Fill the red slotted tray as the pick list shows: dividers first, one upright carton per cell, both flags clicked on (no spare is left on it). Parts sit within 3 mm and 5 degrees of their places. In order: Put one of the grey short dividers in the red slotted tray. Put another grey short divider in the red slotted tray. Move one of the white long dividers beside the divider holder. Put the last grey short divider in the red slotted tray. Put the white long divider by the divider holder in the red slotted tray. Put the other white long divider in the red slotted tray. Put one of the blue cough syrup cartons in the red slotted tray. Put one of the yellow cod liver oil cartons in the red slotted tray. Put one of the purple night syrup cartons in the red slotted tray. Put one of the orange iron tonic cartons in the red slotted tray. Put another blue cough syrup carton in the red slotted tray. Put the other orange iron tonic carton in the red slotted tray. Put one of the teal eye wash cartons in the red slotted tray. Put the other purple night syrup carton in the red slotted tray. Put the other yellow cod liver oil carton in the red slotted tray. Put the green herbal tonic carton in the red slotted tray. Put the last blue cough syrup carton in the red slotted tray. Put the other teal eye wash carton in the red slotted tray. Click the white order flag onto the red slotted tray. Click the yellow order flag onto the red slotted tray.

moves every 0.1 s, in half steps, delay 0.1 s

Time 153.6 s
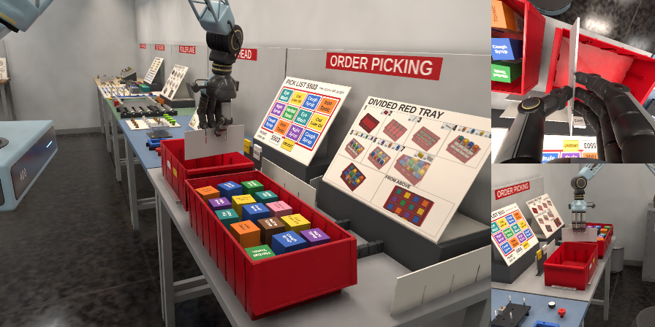C517 R475560537491599510440486579000t500489674i530509677m500509677r470509677e443422446

R481524544500498500500
R496518516
R501506504
hold
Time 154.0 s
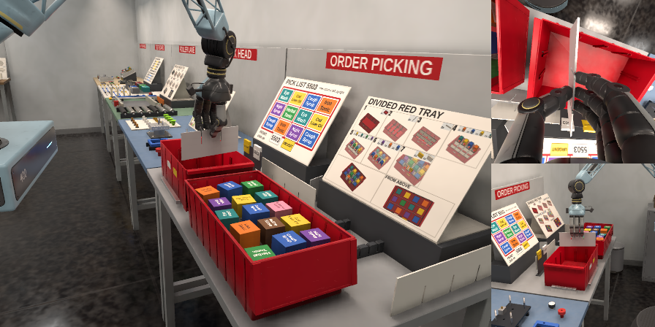C517 R473564543491599510440487579000t500489674i530509677m500509677r470509677e444425451

hold
hold
R501510502502498499500
R502522506501502498500
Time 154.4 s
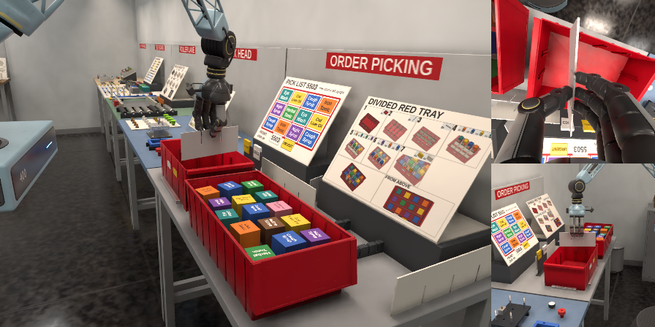C517 R473564543491599510440486578000t500489674i530509677m500509677r470509677e444425451

R501534504501514498500
R501534502502528499500
R498528499502532499500
R499522498500528500500
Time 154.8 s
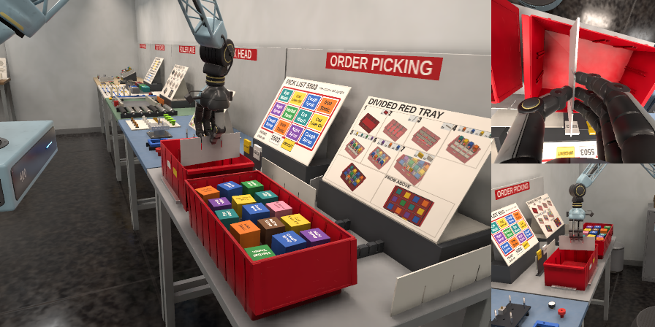C517 R473571544493599513452486586000t500489674i530509677m500509677r470509677e444427454

R500520500500516500500
R501518502
R502518499
R502514499
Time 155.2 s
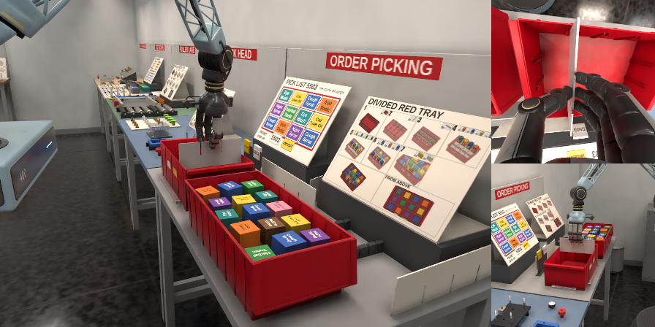C517 R473574544494599513458486590000t500489674i530509677m500509677r470509677e443428456

R500510500
hold
hold
hold
R500508500
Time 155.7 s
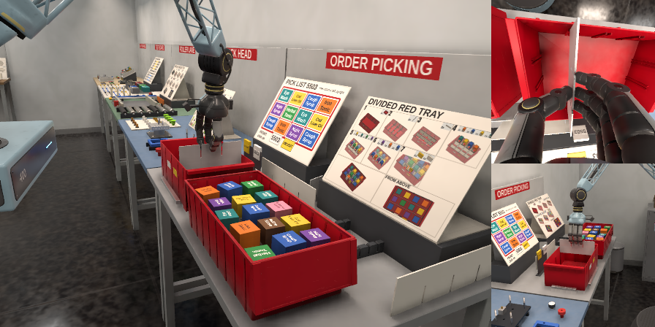C517 R473576544494599513458486590000t500489674i530509677m500509677r470509677e444429457

R502518499
R502528499
R502532499
R502546499
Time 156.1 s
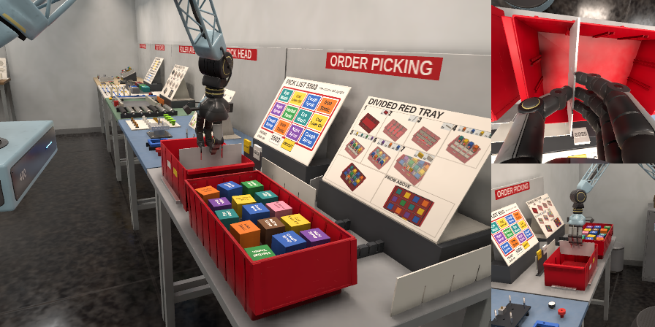C517 R473580544494599513458486590000t500489674i530509677m500509677r470509677e446431459

R502560499
R502568499
R501566498
R501552498
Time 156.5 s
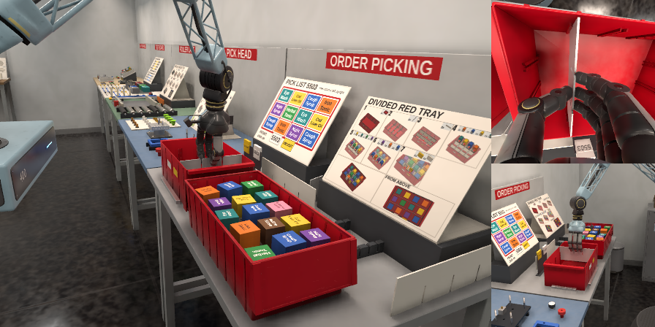C517 R473590544494599513458486590000t500489674i530509677m500509677r470509677e449436462

R499540498
R499528498
R499522498
R502512499
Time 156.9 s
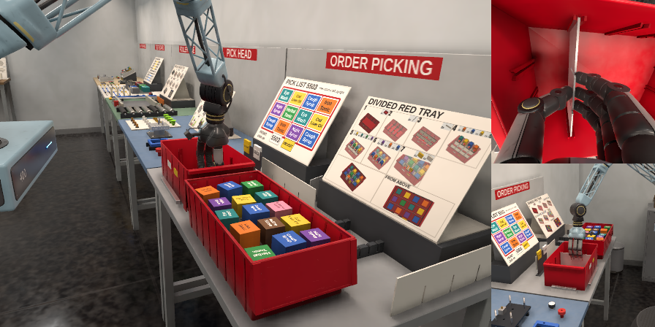C517 R473600544494599513458486590000t500489674i530509677m500509677r470509677e452442466

R499506498
hold
hold
R499504498
R500502500498500501500t500515493i500491497m500491497r500491497
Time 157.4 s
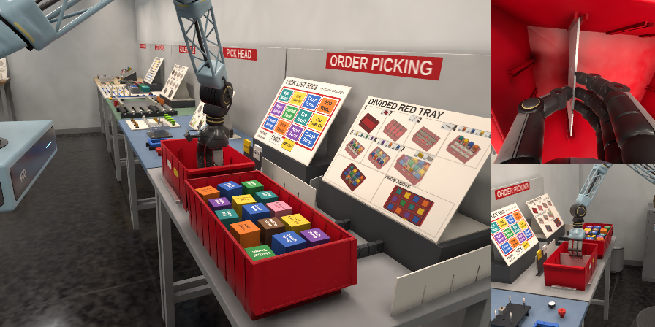C517 R474600544494599513458486590000t500489674i530509677m500509677r470509677e452442466

Rt500505498i500497499m500497499r500497499
Rt500499500i500501500m500501500r500501500
hold
Rt500499500i500501500m500501500r500501500
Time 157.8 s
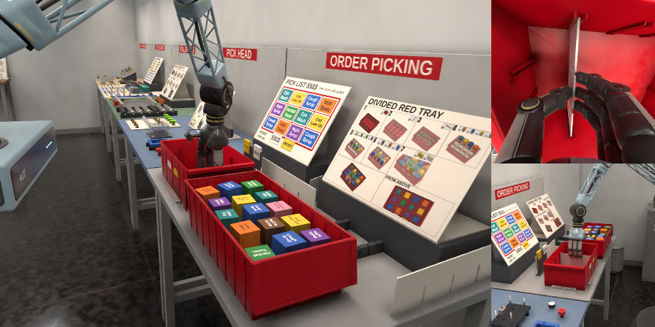C517 R474600544494599512458486590000t500487675i530511677m500511677r470511677e452442466

R498502499
Rt500497500i500503500m500503500r500503500
Rt500493500i500507500m500507500r500507500
Rt500491500i500507500m500507500r500507500
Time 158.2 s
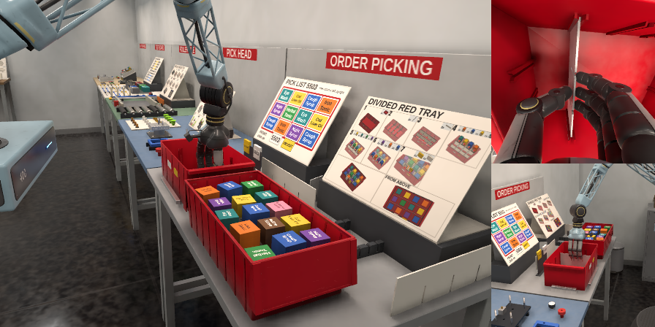C517 R473601543494599512458486590006t500485675i530514677m500513677r470513677e452442466

Rt500494501
R500496500
R500476500i500501501
R499454498500504500500
